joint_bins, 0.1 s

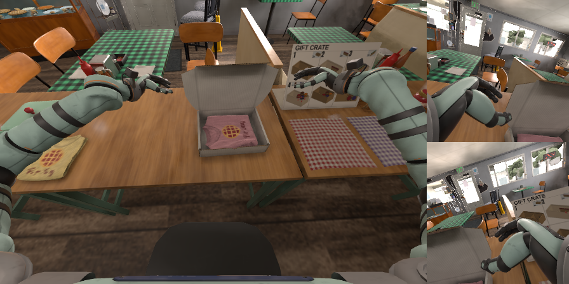R joints 37 63 -9 95 96 -51 70, 610 -299 253, 27 83 -49, 95 -31 0, 50, tips 13 8 104, 18 71 105, 4 70 106. L joints 51 64 -36 110 60 -47 114, 594 160 237, 29 -81 -51, -94 -34 1, 32, tips 13 -17 104, 17 -62 105, 3 -62 105. Torso joints 230. Base. Head 0 47. Camera 144 -1 543, 57 0 -82, 0 -100 0

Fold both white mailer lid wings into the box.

134 124 126 118 138 122 116 158 128 128 128 128 128 128 128 128 128 133 127 125 120 136 132 118 101 128 128 128 128 128 128 128 128 128 128 128 128 128 128 128
